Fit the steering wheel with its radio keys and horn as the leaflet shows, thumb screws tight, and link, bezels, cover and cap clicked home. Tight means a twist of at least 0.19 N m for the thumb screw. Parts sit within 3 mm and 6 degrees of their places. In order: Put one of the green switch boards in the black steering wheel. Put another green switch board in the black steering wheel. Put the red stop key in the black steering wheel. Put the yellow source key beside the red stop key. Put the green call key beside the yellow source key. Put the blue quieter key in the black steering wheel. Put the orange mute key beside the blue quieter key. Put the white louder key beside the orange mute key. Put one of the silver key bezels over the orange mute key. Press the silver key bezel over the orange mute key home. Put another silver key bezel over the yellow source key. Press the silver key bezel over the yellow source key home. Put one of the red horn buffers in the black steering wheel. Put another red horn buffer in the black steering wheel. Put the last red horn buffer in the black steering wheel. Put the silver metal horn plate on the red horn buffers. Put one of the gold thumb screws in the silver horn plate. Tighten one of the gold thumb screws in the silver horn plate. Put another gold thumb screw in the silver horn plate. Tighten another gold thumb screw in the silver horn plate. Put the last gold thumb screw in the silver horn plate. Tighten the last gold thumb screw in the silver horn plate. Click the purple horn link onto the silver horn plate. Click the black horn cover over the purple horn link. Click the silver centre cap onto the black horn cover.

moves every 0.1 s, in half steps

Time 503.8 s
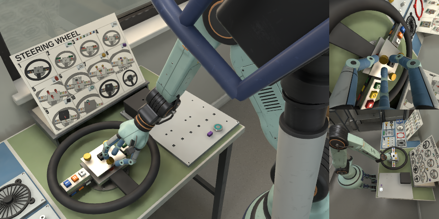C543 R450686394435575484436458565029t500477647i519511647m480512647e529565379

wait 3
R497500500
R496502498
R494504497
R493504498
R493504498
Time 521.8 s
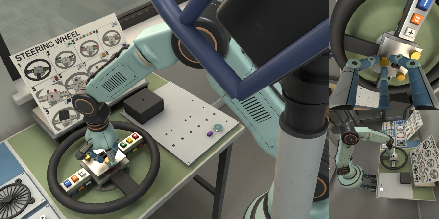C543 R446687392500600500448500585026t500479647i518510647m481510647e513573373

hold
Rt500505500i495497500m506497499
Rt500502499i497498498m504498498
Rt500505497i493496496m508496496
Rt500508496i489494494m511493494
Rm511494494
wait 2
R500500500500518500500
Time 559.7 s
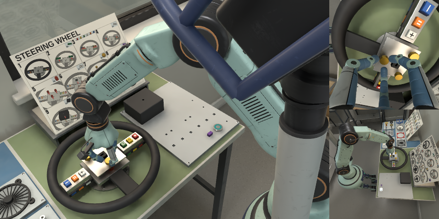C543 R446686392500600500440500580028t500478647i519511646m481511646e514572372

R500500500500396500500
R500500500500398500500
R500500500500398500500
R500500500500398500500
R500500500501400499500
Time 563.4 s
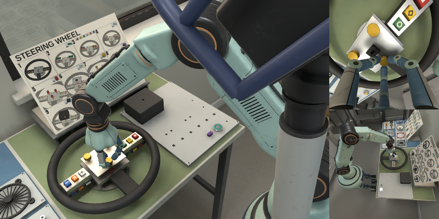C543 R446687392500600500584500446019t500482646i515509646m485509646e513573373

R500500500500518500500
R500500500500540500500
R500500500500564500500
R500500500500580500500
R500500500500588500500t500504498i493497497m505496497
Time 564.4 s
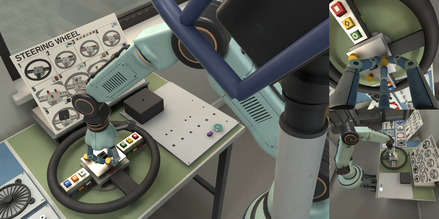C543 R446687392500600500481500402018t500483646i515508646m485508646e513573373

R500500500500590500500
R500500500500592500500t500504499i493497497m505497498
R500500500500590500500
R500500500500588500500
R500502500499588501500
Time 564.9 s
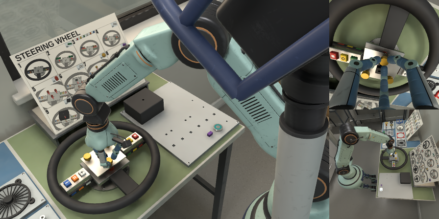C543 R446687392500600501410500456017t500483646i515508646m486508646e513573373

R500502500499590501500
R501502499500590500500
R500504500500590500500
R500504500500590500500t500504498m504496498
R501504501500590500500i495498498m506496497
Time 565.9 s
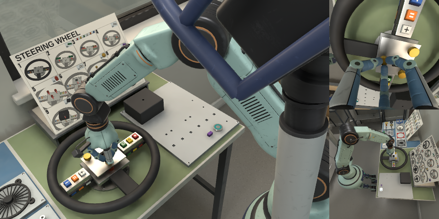C543 R446686393500600500465500594010t500488644i512505645m488508645e513573373

R501504499500590500500
R501504499500590500500
R501506499500590500500
R501506499500590500500
R501504499500590500500
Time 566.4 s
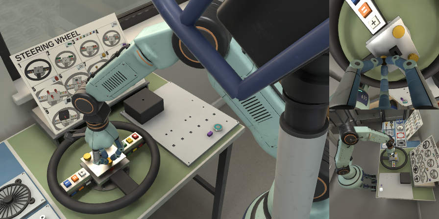C543 R446686393500600501546499589010t500488644i512505645m488508645e513572373

R501506499500590500500
R500506497499588501500
R500506497499590501500
R499506499499588499500
R499506499499570499500
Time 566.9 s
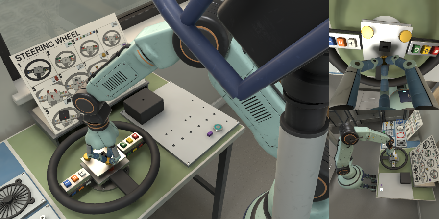C543 R446686393500600500597500525010t500488644i512505645m488508645e513572373

R499504499500550500500
R499504499500528500500
R499504499500510500500
hold
hold
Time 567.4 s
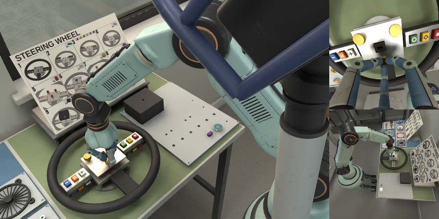C543 R446686393500600500600500501010t500488644i512505645m488508645e513572373

hold
hold
hold
hold
hold
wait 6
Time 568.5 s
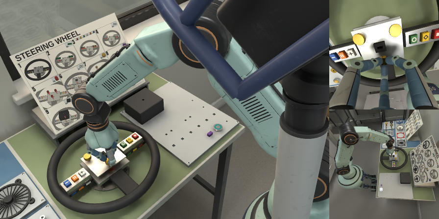C543 R446686393500600500600500501010t500488644i512505645m488508645e513572373

hold
Rt500500501i496499498m504497498
Rt500496501i500502500m499499500
Rt500492502i505505501m495502501
Rt500491503i506505502m493503502
Rt500492502i507506502m492503502
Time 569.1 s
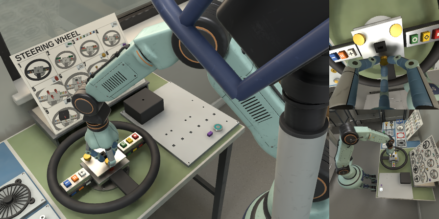C543 R446687392500600500600500501022t500480646i516509646m484510646e513573373

Rt500497501
Ri502501500m498501500
hold
Ri499499500m501500500
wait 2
R500502500500492500500
R500502500500480500500
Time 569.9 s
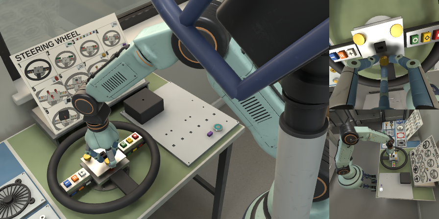C543 R446687392500600500600500504027t500478647i518510647m481511647e513573373

R500504500500472500500
R500504500500466500500
R500504500500464500500
R500502500500464500500
R500502500500466500500
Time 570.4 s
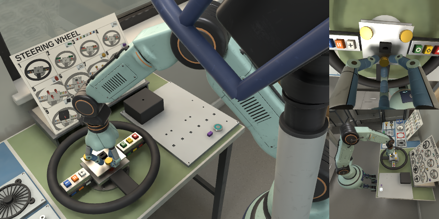C543 R446688393500600500594500534027t500478647i518510647m481511647e513573373

R500504500500468500500
R500504500500478500500
hold
hold
Rt500502500i499500500m501499500
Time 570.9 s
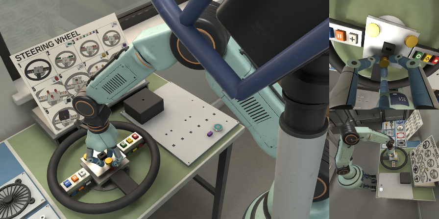C543 R446688393500600500587500548027t500478647i518510647m481511647e512573373

Rt500506500i496498500m504497500
hold
Rt500506500i496497500m504498500
Rt500502499i498499499m502499499
Rt500512494i485491492m515492492
Rt500522487i474485482m526485482
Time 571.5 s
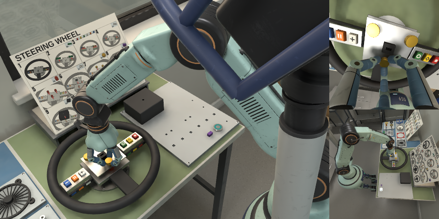C543 R446688392500600500588500548019t500483647i515509647m485509646e512573373

Rt500527483i469482475m531482475
Rt500526484i470482476m531482476
Rm530482477
Rt500525485i470483477
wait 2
R500498500500520500500
R500498500500540500500
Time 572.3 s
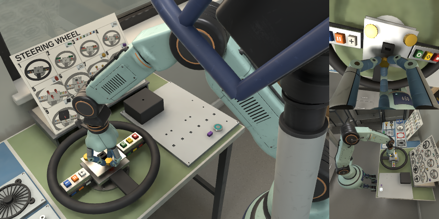C543 R446689392500600500590500543017t500484646i514508646m485508646e512573373

R500498500500550500500
R501498499500550500500
R501498499500548500500
R501498499500546500500
R501498499500530500500
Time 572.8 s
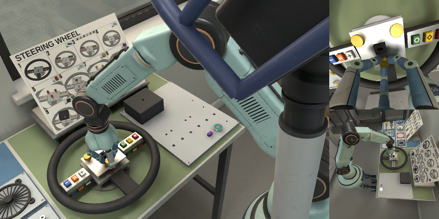C543 R446689392500600500600500497017t500484646i515508646m485508646e512573373

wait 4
Rt500513493i483491490m516490490
Rt500501500i499500500m501500500
Rt500498500i502501500m498501500
Rt500497500i502502500m497501500
hold
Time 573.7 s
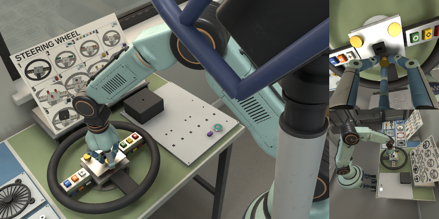C543 R446688392500600500600500495023t500481647i517509647m483510646e512573373

hold
Rm500501500
hold
Rm501500500
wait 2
R500500500500482500500
R500500500500462500500
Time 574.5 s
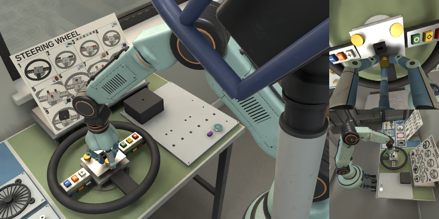C543 R446688392500600500600500504024t500480646i518510646m483510646e512573373

R500500500500450500500
R500500500500444500500
R500500500500446500500i500499500
R500500500500456500500
R500500500500474500500
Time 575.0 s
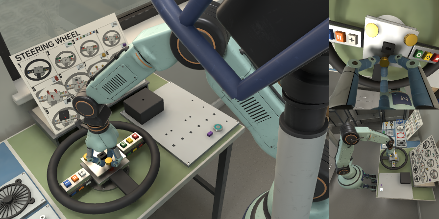C543 R446688392500600500588500547024t500480646i518510646m483510646e512573373

hold
hold
Rt500505500i496498500m503498500
hold
Rt500502500i500501500
Rt500505497i493496496m506497497
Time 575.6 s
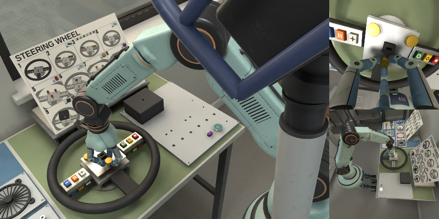C543 R446688392500600500587500549021t500482647i517509647m484509647e512573373

Rt500515492i481489488m518490489
Rt500523487i471484480m526484481
Ri473484481m525485482
Rm525485482
Ri473484481
Rt500522487i472484480m526485481
Rt500523487i472483480m526484481
Rt500523486i471483479m527484480
Rm527484479
R500496503t500524486i470482478m528483479
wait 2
R501496501500520500500
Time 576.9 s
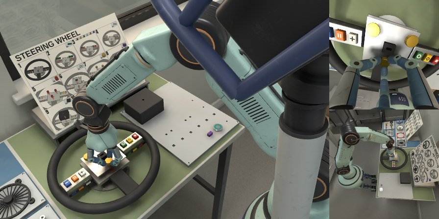C543 R446689392500600500587500549017t500484646i515509646m486508645e512573373

R501496501500542500500
R501496501500550500500
R501496501500550500500
R501496501500552500500
R501496501500548500500
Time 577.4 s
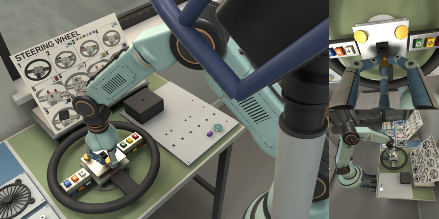C543 R446689392500600500600500508017t500484646i515508646m486508645e512573373

R501496501500530500500
hold
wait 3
Rt500513494i484490491m515491491
Rt500499500i499500500m501500500
Rt500498500i502501500m498501500
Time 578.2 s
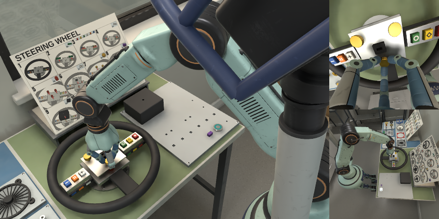C543 R446688392500600500600500495019t500483646i516509646m486509646e512573373

Rt500498500
Rt500500499
hold
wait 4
R500500500500482500500
R500500500500462500500
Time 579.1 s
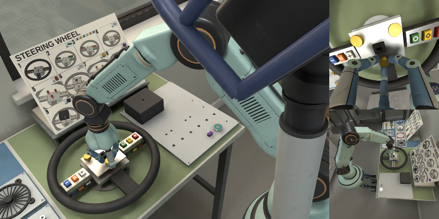C543 R446688392500600500600500501023t500480646i517509646m484510646e513573373

R500500500500450500500
R501500501500446500500t500501500
R501500501500448500500m501500499
R500498500500454500500
R500500500500474500500
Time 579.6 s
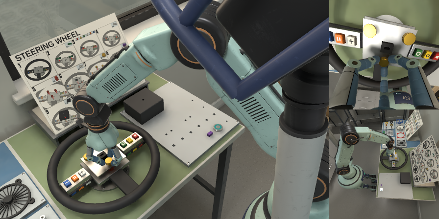C543 R446688393500600500589500545023t500480646i517509646m484509645e513573373

R500500500500492500500t500502499m501500500
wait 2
Rt500499501i497499501m497501502
Rm497501501
Ri496498501
Rt500504498i495497497m505497498
Rt500511495i487493492m514492493
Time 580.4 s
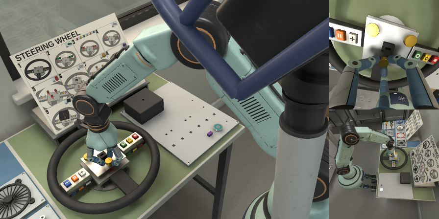C543 R446688393500600500587500548021t500481646i515509647m483509646e513573373

Rt500513494i485492490m516491492
Rt500512494i484491490m515492492
R501498499500510500500t500516492i480488487m519489489
R501498499500530500500t500517492i479487486m520489488
R500498500500546500500
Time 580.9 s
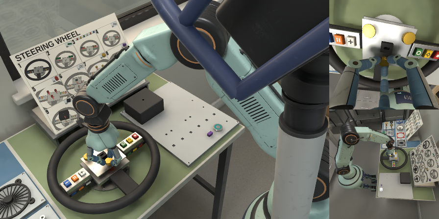C543 R446688392500600500594500535018t500482646i515507646m487509645e513573373

R500498500500550500500i478489486m518488489
R500498500500550500500
R501498501500550500500
R501498501500538500500t500518490i475489484m518486487
Rt500521489i473488482m521484485
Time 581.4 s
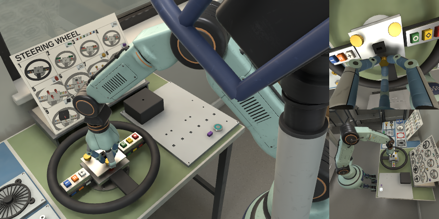C543 R446688392500600500600500497018t500482646i516507646m487510645e513573373

R501498501500504500500t500523487i470487479m523482482
Rt500524486i469486477m525481480
Rm524481480
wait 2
Rt500513494i483493491m513490492
Rt500500501i499500500m501500500
Rt500498500i501501500m499501500
hold
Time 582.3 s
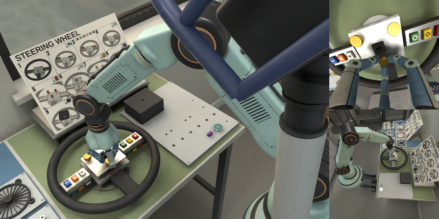C543 R446688392500600500600500495022t500480647i517507646m486511646e513573373

hold
hold
hold
R500500500500482500500m501499499
R500500500500462500500t500502499
R500500500500450500500
